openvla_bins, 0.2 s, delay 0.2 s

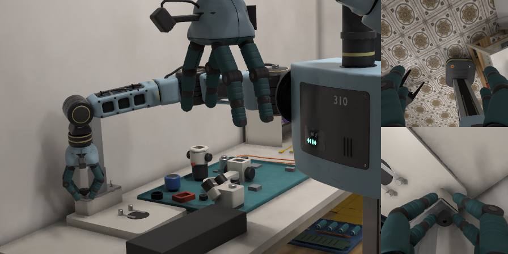R -274 167 1606, 1 94 34, -98 8 -19, 20, tips 19 -17 131, 19 19 131, -19 19 132, -19 -20 131. L 42 -26 782, 5 98 20, -47 -16 87, 112, tips 19 66 131, 19 -66 131, -19 -66 131, -19 66 131. Base. Camera 567, -5 -98 -20

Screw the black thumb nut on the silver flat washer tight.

122 128 130 131 205 144 17 128 130 126 128 123 126 128 119 126 128 132 126 128 128 128 128 128 128 255 128 128 128 128 128 128 128 128 128 128 128 128 128 128 128
